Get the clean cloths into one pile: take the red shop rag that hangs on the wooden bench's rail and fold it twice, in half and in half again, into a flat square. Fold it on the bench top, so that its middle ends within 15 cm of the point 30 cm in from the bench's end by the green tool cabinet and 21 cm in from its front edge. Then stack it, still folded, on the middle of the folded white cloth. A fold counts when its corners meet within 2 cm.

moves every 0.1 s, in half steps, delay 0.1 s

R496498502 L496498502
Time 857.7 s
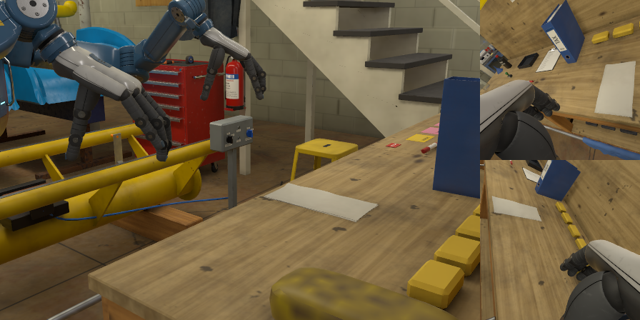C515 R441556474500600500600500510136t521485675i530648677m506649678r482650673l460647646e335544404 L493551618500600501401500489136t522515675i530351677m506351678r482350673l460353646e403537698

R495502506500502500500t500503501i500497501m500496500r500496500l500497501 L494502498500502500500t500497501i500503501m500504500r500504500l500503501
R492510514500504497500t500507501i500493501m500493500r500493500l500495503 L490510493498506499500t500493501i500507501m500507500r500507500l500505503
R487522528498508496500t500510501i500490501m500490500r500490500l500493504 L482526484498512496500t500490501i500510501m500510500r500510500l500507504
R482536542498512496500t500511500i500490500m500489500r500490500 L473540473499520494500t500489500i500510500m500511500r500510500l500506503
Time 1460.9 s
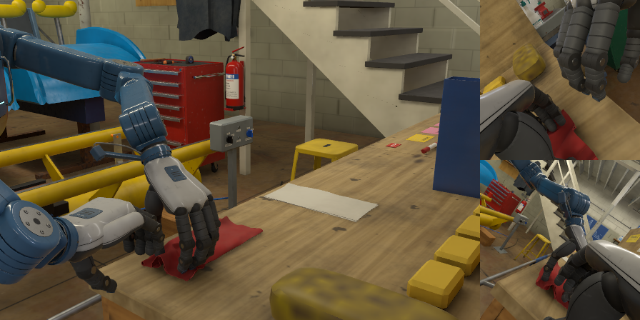C515 R445602450520587546535450579060t521526676i530607678m506607678r483608673l461610655e348487406 L464612479496600496428500569060t521474676i530393678m506392678r482392673l461389655e412540610

hold
L496496502
Lt500503500i500497500m500497500r500497500l500497500
L495496504t500506500i500494500m500494500r500494500l500494500
L493498507t500509500i500491500m500491500r500491500l501492500
L494498508t500511500i500489500m500490500r500490500l500490500
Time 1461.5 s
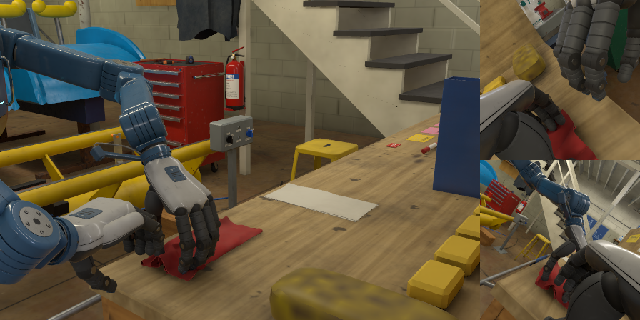C515 R445602450520587546535450579060t521526676i530607678m506607678r483608673l461610655e348487406 L464612479496600496428500569066t521477676i530390678m506390678r482389673l461386656e412540610

L495498506t500512500i500489500m500489500r500489500l500489499
Lt500511500i500489500m500489500r500489500l500492499
L497496500i500493500l501495499
L498496499l500497499
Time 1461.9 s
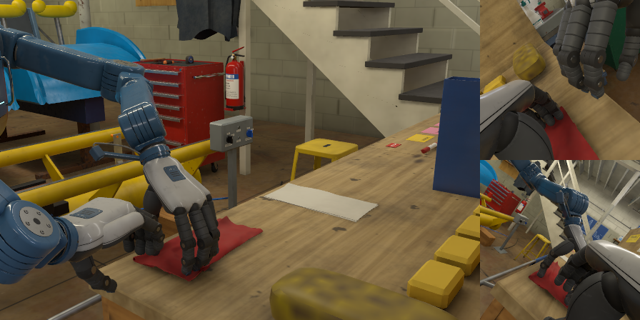C515 R445602450520587546535450579060t521526676i530607678m506607678r483608673l461610655e348487406 L463612480496600496428500569093t521490676i530376678m506376678r482375673l460372655e413541611

L500496497
L502498497
L502498497
L503496500
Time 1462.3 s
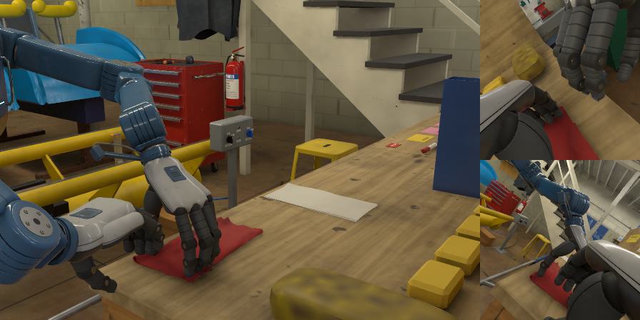C515 R445602450520587546535450579060t521526676i530607678m506607678r483608673l461610655e348487406 L464612479496600496428500569100t521494676i530373678m506373678r482372673l461371654e412541610

L501496498
L501496498
L501498498
L501498498
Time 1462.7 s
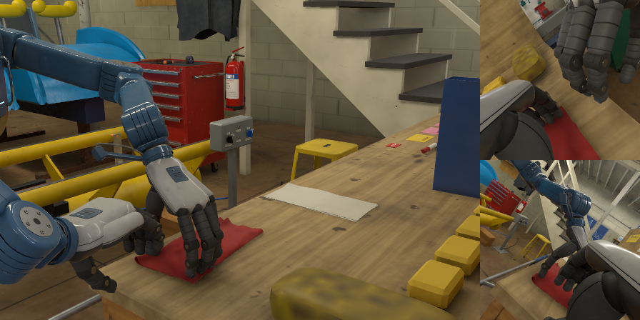C515 R445602450520587546535450579060t521526676i530607678m506607678r483608673l461610655e348487406 L465612478496600496428500569100t521494676i530373678m506373678r482372673l461371654e412540609

hold
L500496500
L499496502
hold
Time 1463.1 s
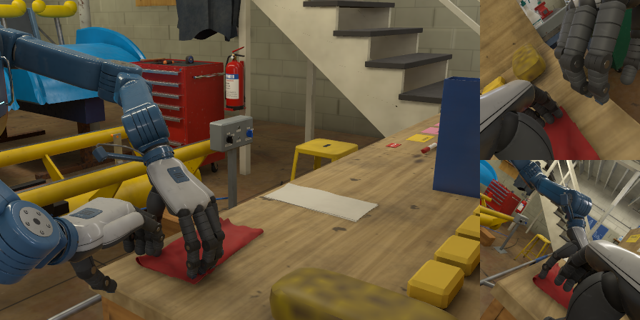C515 R445602450520587546535450579060t521526676i530607678m506607678r483608673l461610655e348487406 L466612478496600496428500569100t521494676i530373678m506373678r482372673l461371654e412541608

hold
L498492503
L498486503
L496478502
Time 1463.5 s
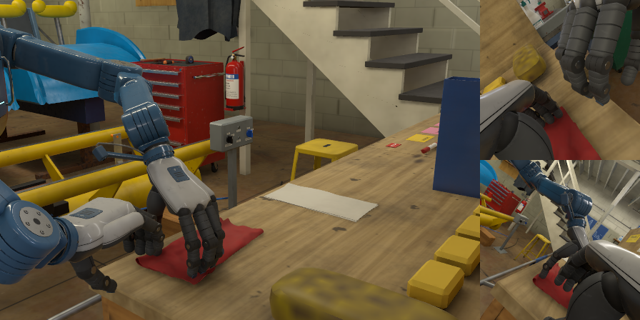C515 R445602450520587546535450579060t521526676i530607678m506607678r483608673l461610655e348487406 L466611478496600496428500569100t521494676i530373678m506373678r482372673l461371654e412540608

L496476502
hold
L499492502
hold
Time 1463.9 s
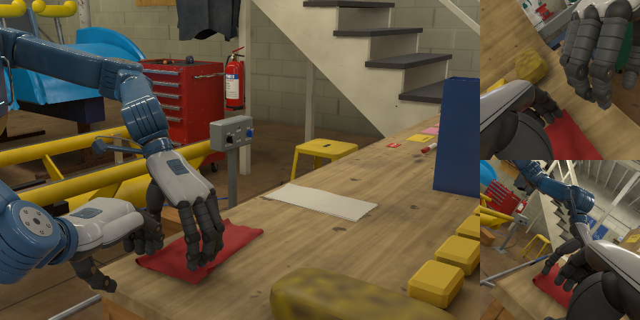C515 R444601450520587546535450579060t521526676i530607678m506607678r483608673l461610655e348487406 L465608478496600496428500569100t521494676i530373678m506373678r482372673l461371654e412539609

hold
L495496504t500497500i500502500m500502500r500501500l500502501
L494494505t500493500i500506500m500505500r500505500l500506501
L493494507t500490500i500509500m500509500r500508500l500509501
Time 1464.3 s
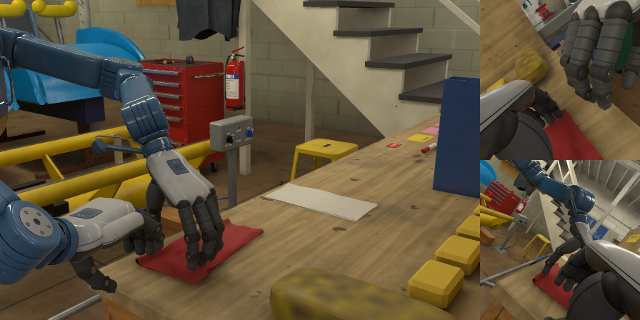C515 R445602450520587546535450579060t521526676i530607678m506607678r483608673l461610655e348487406 L465608478496600496428500569098t521493676i530374678m506374678r482372673l461372655e412539609

L493494507t500489500i500510500m500510500r500511500l500510500
L494496505t500489500i500510500m500511500r500511500l500509500
L494498505t500490500i500511500m500511500r500511500l500510500
L494498505t500491500i500511500m500511500r500511500l500509500
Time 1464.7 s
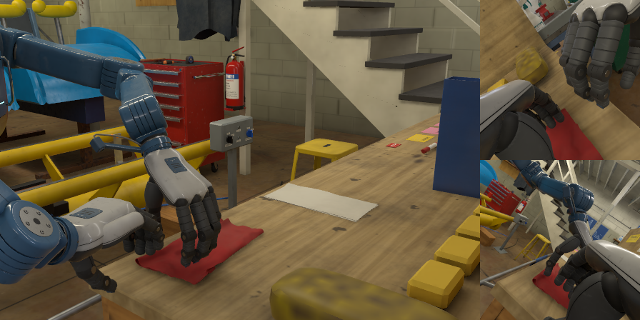C515 R445601450520587546535450579060t521526676i530607678m506607678r483608673l461610655e348487406 L464607479496600496428500569072t521479676i530386678m506386678r482385673l461385655e413539610

L493498507t500500501i500501500m500501500r500506500l500503500
L493498507t501491499i500505500m500502500r500506500l500503500
L493498507t500501500i500502500m500502500r500502500l500501500e499496494
L494496505t500497500i500505500m500505500r500502500l500502500
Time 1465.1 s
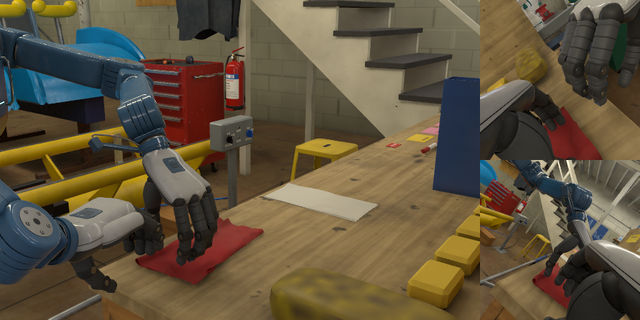C515 R445602450520587546535450579060t521526676i530607678m506607678r483608673l461610655e348487406 L463607480496600496428500569058t522472677i530394678m506392678r482395673l461392655e413539611

L494496505t500498500m500501500
L493498507t501486498i500506499m500502500
L493498507t500499500i500501500
L494496505i500499500
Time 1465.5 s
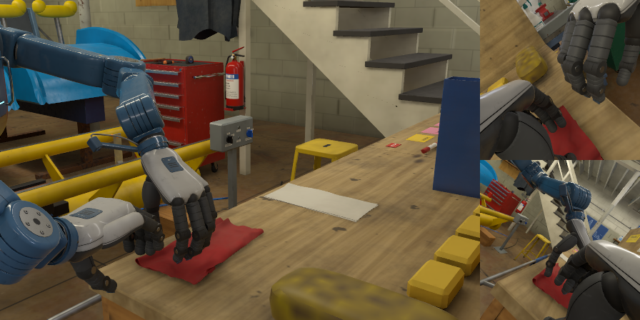C515 R445602450520587546535450579060t521526676i530607678m506607678r483608673l461610655e348487406 L462607481497600496428500569046t522465676i530399678m506396678r482396673l461393655e414538613

L494496505
L493498507
L493498507
hold
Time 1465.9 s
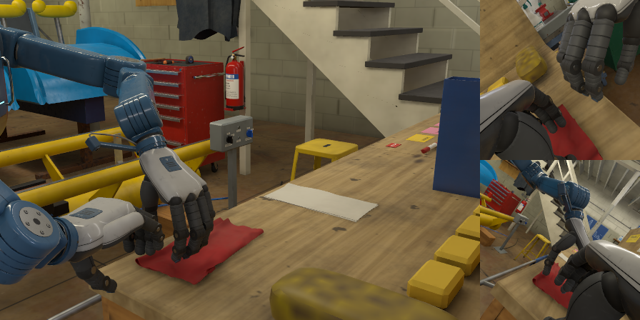C515 R445602450520587546535450579060t521526676i530607678m506607678r483608673l461610655e348487406 L461607481496600496428500569052t522470677i530397678m506397678r482396673l461393655e414538614

hold
hold
L497506500503500500500
L497516500505500496500
L496518499
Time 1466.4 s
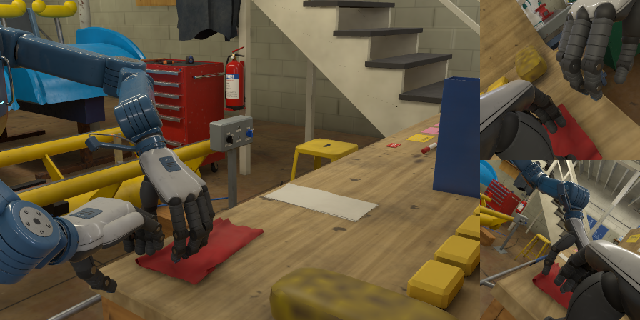C515 R445602450520587546535450579060t521526676i530607678m506607678r483608673l461610655e348487406 L461608482496600497428500569052t522470677i530397678m506397678r482396673l461393655e414538614

L497514500
L498506503
L498502503
hold
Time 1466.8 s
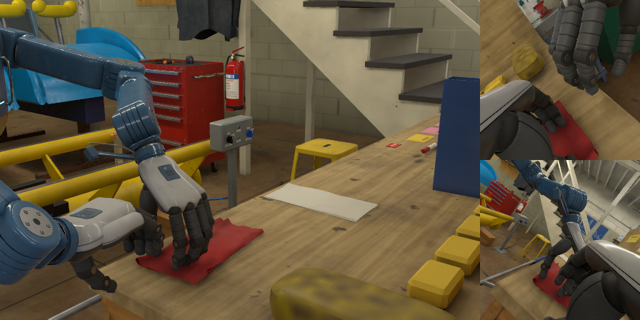C515 R445602450520587546535450579060t521526676i530607678m506607678r483608673l461610655e348487406 L461612481498600498428500569052t522470677i530397678m506397678r482396673l461393655e413540612

hold
hold
hold
L495496504t500496500i500503500m500503500r500504500l500502500
L494496505t500493500i500506500m500506500r500508500l500506500
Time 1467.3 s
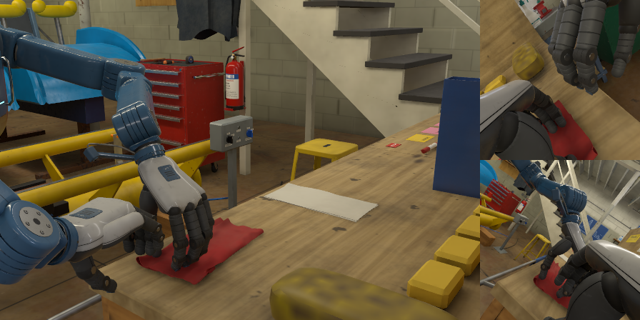C515 R445602450520587546535450579060t521526676i530607678m506607678r483608673l461610655e348487406 L461612481498600498428500569052t522470677i530397678m506397678r482396673l461393655e413540612

L493498507t500490500i500509500m500509500r500510500l500509500
L493498507t500496499i500502500m500501500r500505500l500506500
L493498507t501486497i500507499m500503499r500504500l500506500
L495498506t502476493i500512497m500506498r500504500l500505500
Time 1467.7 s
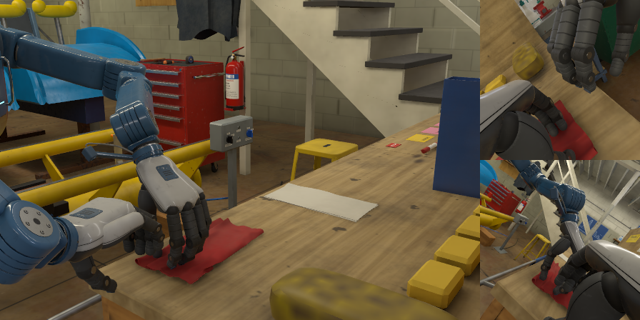C515 R445602450520587546535450579060t521526676i530607678m506607678r483608673l461610655e348487406 L460612482498600498428500569037t522462676i530404678m506403678r482405673l461401655e413540614

L495498506t502475493i500514497m500508498
L493496507m500506499r500503500l500503500
L494496505t500495499i500504499m500504500r500503500l500503500
Lt499504502i500500501r500504500l500504500
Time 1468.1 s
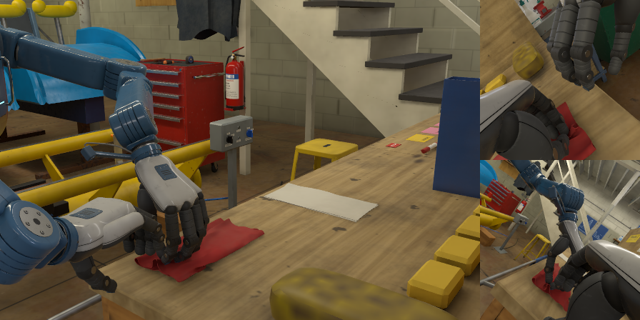C515 R445602450520587546535450579060t521526676i530607678m506607678r483608673l461610655e348487406 L459612483498600498428500569001t524436669i530418675m506411676r482409673l461406655e414540615

Lt499508504i500498501m500501501r500504500l500504500
Lt499510504i500497502r500504500l500504500
Lt499509503i500497501
Lt499507502i500498501r500502500l501502500
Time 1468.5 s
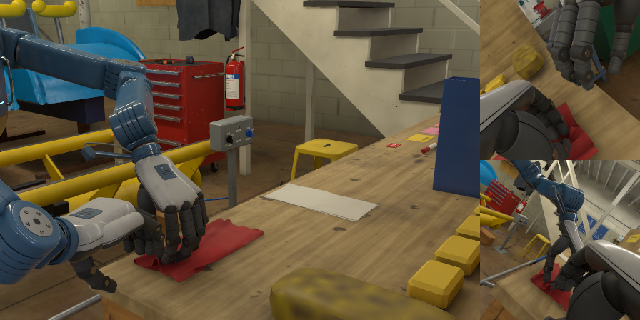C515 R445602450520587546535450579060t521526676i530607678m506607678r483608673l461610655e348487406 L459612483498600498428500569010t523445673i530415677m506412677r482414673l460411655e414540615

Lt499505502i500498501m500500501
Lt499505502i500498501m500499501
L496498502498500499500
L496498502497500498500r500501500l500501500e496516499
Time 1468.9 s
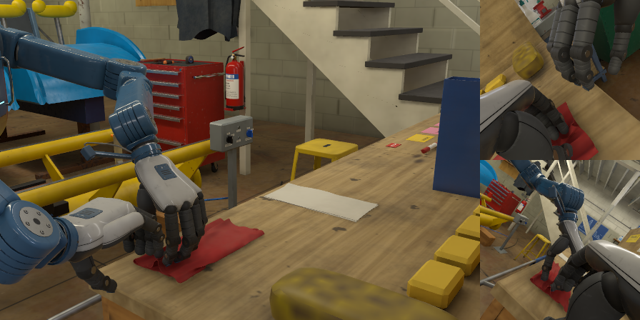C515 R445602450520587546535450579060t521526676i530607678m506607678r483608673l461610655e348487406 L459612483498600498428500569018t521452676i530413678m506412678r482416673l461413655e414540615

L498498503497500498500m500501500e495520496
L498498503
hold
Lt500501500r500501500
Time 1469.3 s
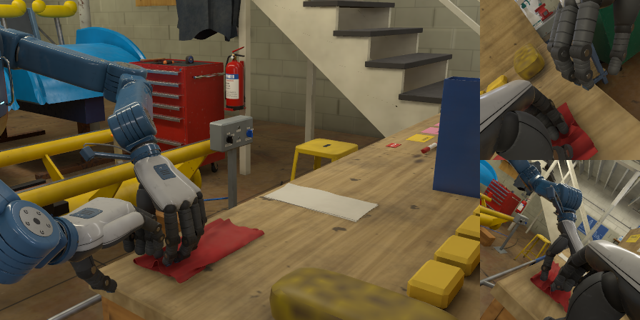C515 R445602450520587546535450579060t521526676i530607678m506607678r483608673l461610655e348487406 L459612483499600496428502569019t521453676i530413678m506412678r482417673l461414655e413543616

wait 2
L495498504t500502500i500498500m500498500r500498500l499498500
L494498505t500510501i500491501m500491501r500488501l499489500
L493498507t500518501i500483501m500483501r501484500l498480500
L493498507t500519501i500483500m500484500r500480500l500482500
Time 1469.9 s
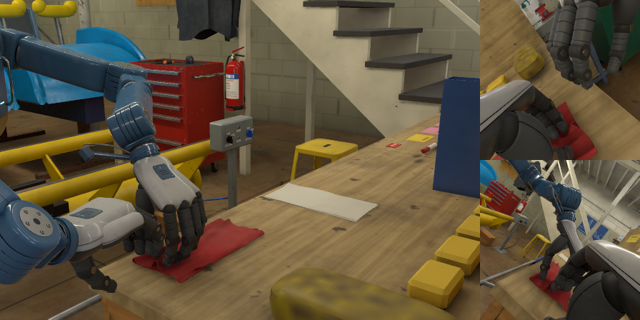C515 R445602450520587546535450579060t521526676i530607678m506607678r483608673l461610655e348487406 L459612484499600496428502569029t521458676i530407678m506407678r482410673l460407656e413543617

L495498506t500516500m500486499r500485499l501486499
L495498506t501511499m500493499
L493498507t501508499m500498500
L493498507502500501500
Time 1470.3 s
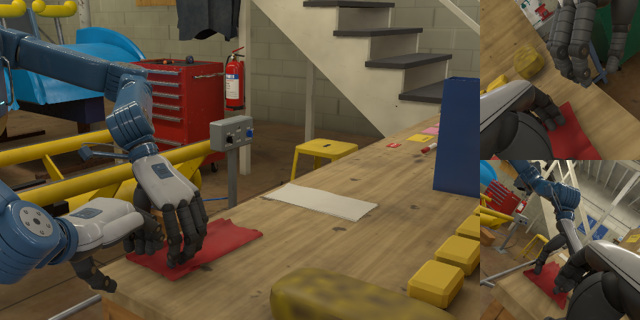C515 R445602450520587546535450579060t521526676i530607678m506607678r483608673l461610655e348488406 L458612485499600496428502569063t521476676i530393678m506391677r482392673l461389655e414543618

L493498507t500503500
L494496505t500496501i500501500r500503500l500503500
L494498505t500488500i500504500m500501500r500505500l500505500
L494498505t501481498i500508499m500503499
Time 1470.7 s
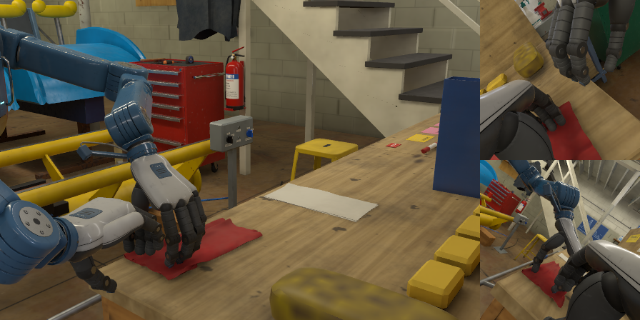C515 R444602450520587546535450579060t521526676i530607678m506607678r483608673l461610655e348488406 L457612486499600497428501569063t522477676i530393678m506392678r482394673l461391655e414543619

L493498507t501482497i500509498m500504499r500503500l500503500
L493498507502500501500t500491499i500506499m500504500r500503500l500504500
Lt499500500i500502500m500503500r500504500l500504500
Lt499504502r500504500l500504500
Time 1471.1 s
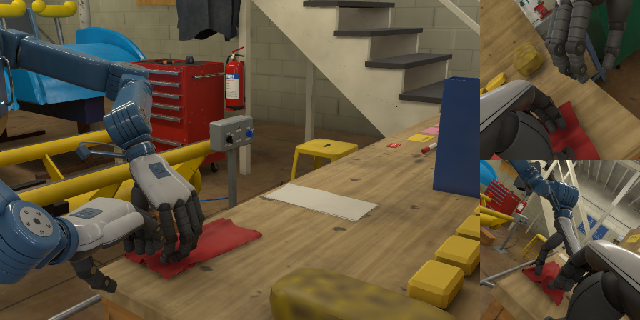C515 R445602450520587546535450579060t521526676i530607678m506607678r483608673l461610655e348488406 L456612487498600498428500569038t522459674i530403677m506396677r482398672l461396655e414543620

Lt499505502i500499501m500502501r500504500l500504500
L499496502t500504501
Lr500503500l500503500
Lt500501500i500501500m500502500
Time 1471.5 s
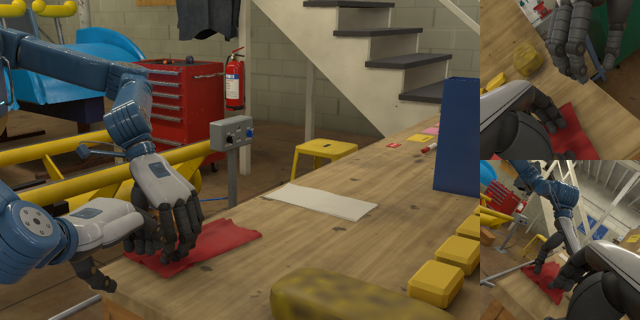C515 R445602450520587546535450579060t521526676i530607678m506607678r483608673l461610655e348488406 L456612487498600498428500569044t522465676i530401678m506398678r482403672l461401655e414543620

Lr500502500
L496502502t500501501m500501500
L496504502
L498504503502500501500l500501500
L498506503m500501500r500501500
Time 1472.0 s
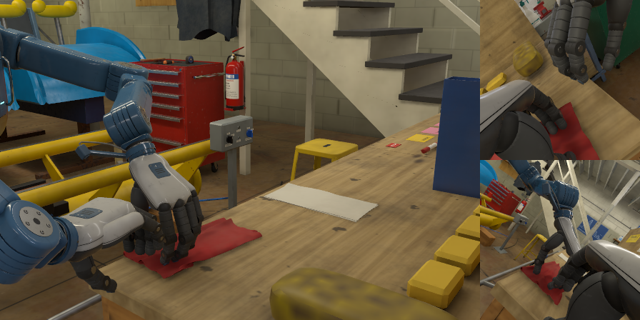C515 R444601450520587546535450579060t521526676i530607678m506607678r483608673l461610655e348487406 L456612487498600498428500569043t522465677i530402678m506399678r482405672l461402655e414543620

Ll500502500
L499506502
L501504498
L505504496
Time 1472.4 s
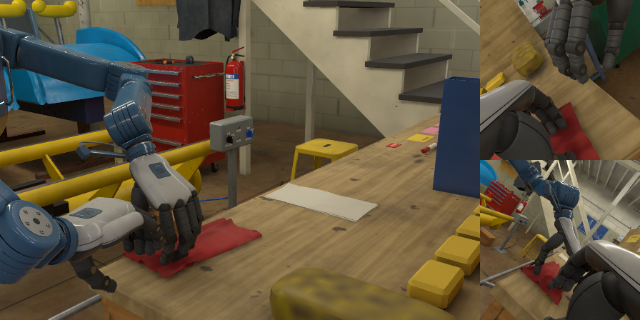C515 R444601450520587546535450579060t521526676i530607678m506607678r483608673l461610655e348488406 L456612486498600498428500569043t522465677i530403678m506400677r482406672l460403655e414543619

L509504494t500499500
L510504493
L510504493
L509504494
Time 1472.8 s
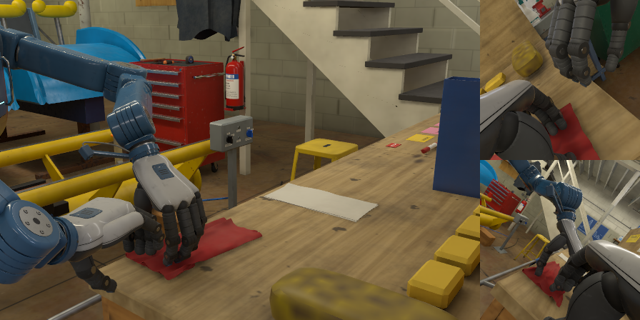C515 R444602450520587546535450579060t521526676i530607678m506607678r483608673l461610655e348488406 L458612485497600499428499569043t521467677i530403677m506402677r482406672l460404655e413543616

L509504494
L509504494r500501500
hold
L502504501
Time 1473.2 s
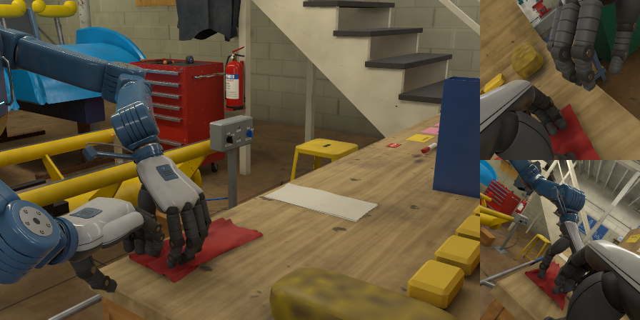C515 R444601450520587546535450579060t521526676i530607678m506607678r483608673l461610655e348488406 L460612483497600499428499569043t521467677i530403677m506402677r482406672l460404655e413542614

hold
hold
L503504500
L508504496
L510504493
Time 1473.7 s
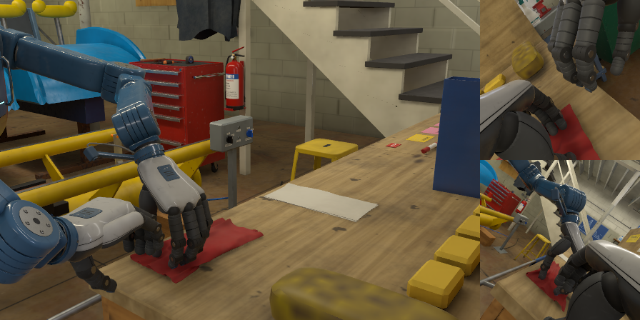C515 R444601450520587546535450579060t521526676i530607678m506607678r483608673l461610655e348488406 L461612482497600499428499569043t521467677i530403677m506402677r482407672l460404655e413542613

L510504493
L510504493
L512504494
L510504493
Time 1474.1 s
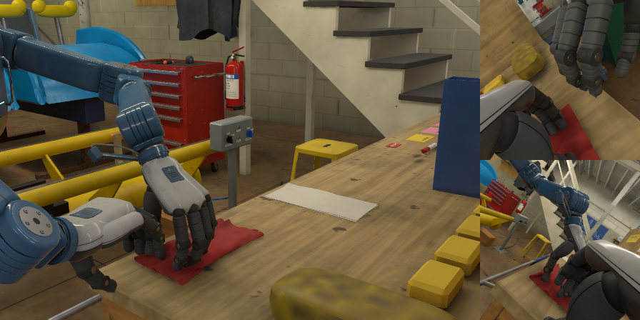C515 R444601450520587546535450579060t521526676i530607678m506607678r483608673l461610655e348488406 L463612480497600499428499569043t521467677i530403677m506402677r482407672l460404655e412542610

L510504493
L510504493
L509504494e492496480
L506504499e494498484
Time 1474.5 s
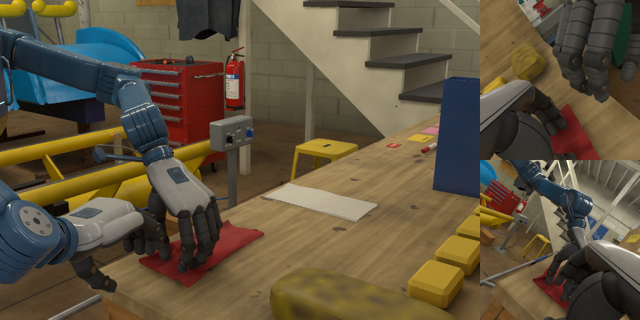C515 R444601450520587546535450579060t521526676i530607678m506607678r483608673l461610655e348488406 L466612478497600499428499569042t521467677i530403677m506402677r482407672l460404655e411542606

L502502501i500500501
L499496502
L499490502m500499501
L498480503t500498500r500501500l501501500
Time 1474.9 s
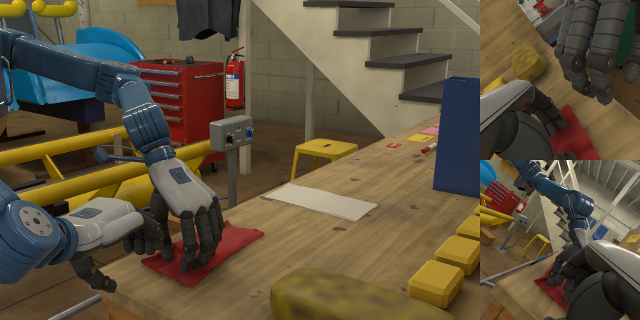C515 R444602450520587546535450579060t521526676i530607678m506607678r483608673l461610655e348488406 L467612478497600499428499569042t522466677i530404678m506402677r482407672l460404655e411541605

L496470502i500501500
L496478502t500501500i500498500r500493500l500494500
L498492503t500505500i500494500m500497500r500489500l500490500
L498498503t499508500i500491500m500493500r500487500l500487500
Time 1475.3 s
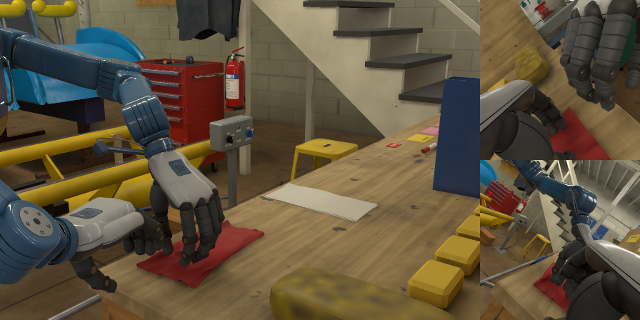C515 R444601450520587546535450579060t521526676i530607678m506607678r483608673l461610655e348487406 L467608477498600498428499569041t522464677i530404678m506401678r482406672l461403655e411539606

Lt500508500i500492500m500492500r500491500l500490500
hold
Ll500498500
Lr500499500
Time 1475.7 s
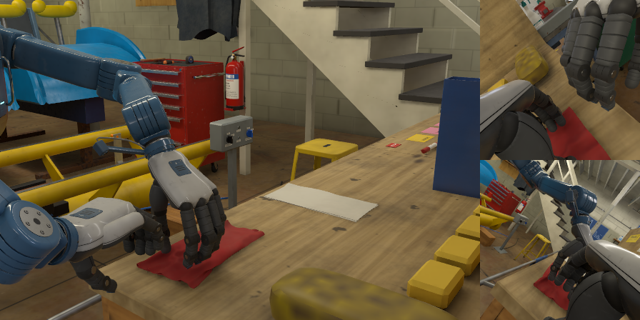C515 R445602450520587546535450579060t521526676i530607678m506607678r483608673l461610655e348487406 L467608478497600499428499569058t521473677i530394678m506393678r482393672l461390655e411539606

L498494503
L499488504
L500484510498502499500
L503482520498506499500
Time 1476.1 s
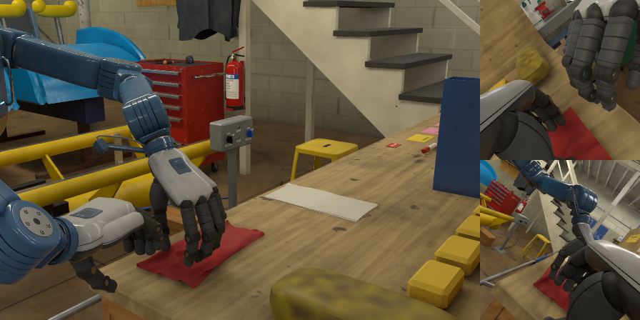C515 R445602450520587546535450579060t521526676i530607678m506607678r483608673l461610655e348487406 L467607478498600498428499569060t522474677i530393678m506393678r482392672l461389655e412539607

L508486530500510500500
L510488537500514500500
L511492540500514500500
L512494538500512500500
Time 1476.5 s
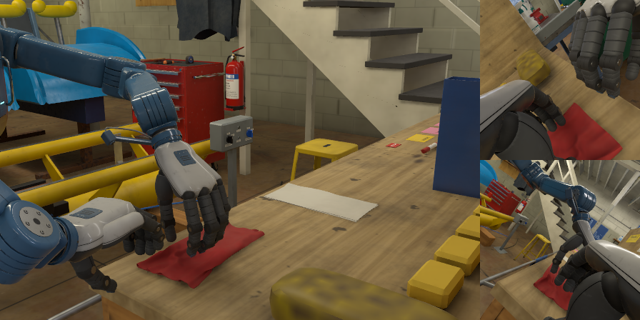C515 R445602450520587546535450579060t521526676i530607678m506607678r483608673l461610655e348487406 L469604484499600498434500575060t522474677i530393678m506393678r482392672l461389655e414538613

L509496529500510503500e503498510
L503496517500508503500
L500496510
hold
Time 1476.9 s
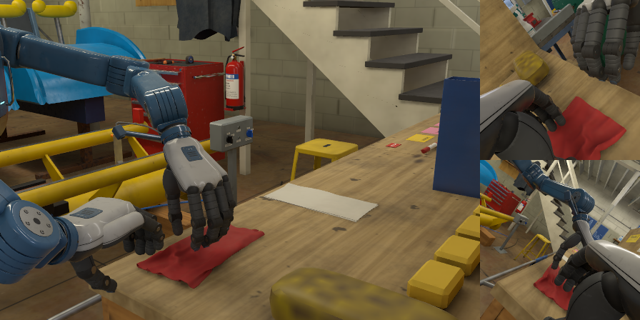C515 R445602450520587546535450579060t521526676i530607678m506607678r483608673l461610655e348487406 L471604489498600499439499580060t522474677i530393678m506393678r482392672l461389655e415538619

hold
hold
L503510502
L506524505
L504530505
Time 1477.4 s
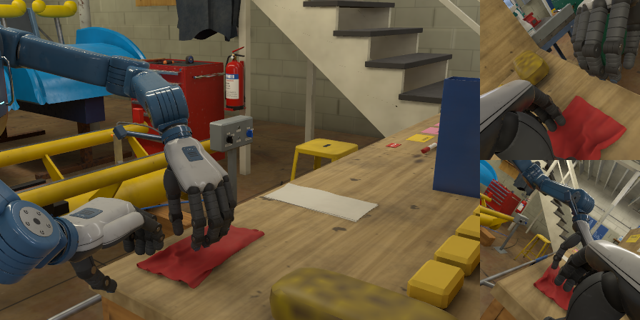C515 R445601450520587546535450579060t521526676i530607678m506607678r483608673l461610655e348487406 L472605490497600499439499580060t522474677i530393678m506393678r482392672l461389655e415539619

L500524503
L497516500
L496508502
L498502503
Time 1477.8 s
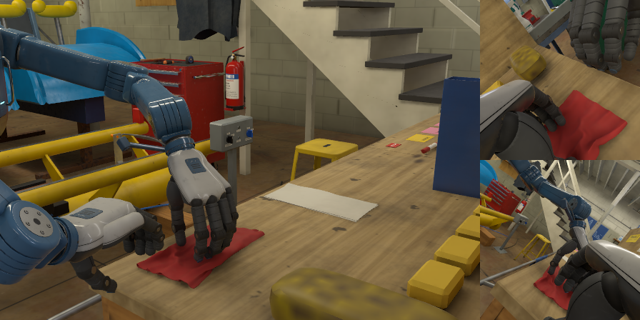C515 R445602450520587546535450579060t521526676i530607678m506607678r483608673l461610655e348487406 L472611490497600499439499580060t522474677i530393678m506393678r482392672l461389655e414542618

hold
hold
hold
L495498504t500496500i500505500m500503500r500503500l500504500
L494498505t500494500i500506500m500507500r500507500l500506500
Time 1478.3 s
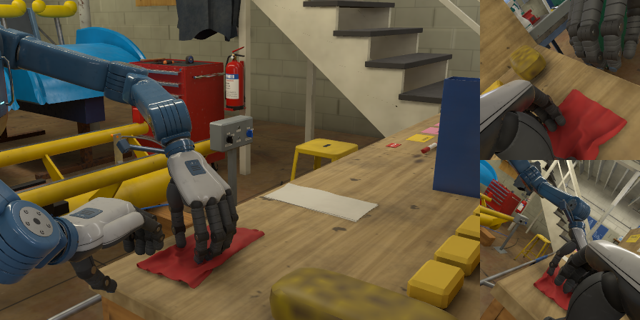C515 R445602450520587546535450579060t521526676i530607678m506607678r483608673l461610655e348487406 L473612490497600499439499580060t522474677i530393678m506393678r482392672l461389655e414542618

L493498507i500506500m500510500r500510500
L493496507t500495500i500506500m500505500r500505500l500505500
L493496507t500495500m500504500r500504500l500505500
L495496506t500500499i500502500m500501500r500502500l500505500
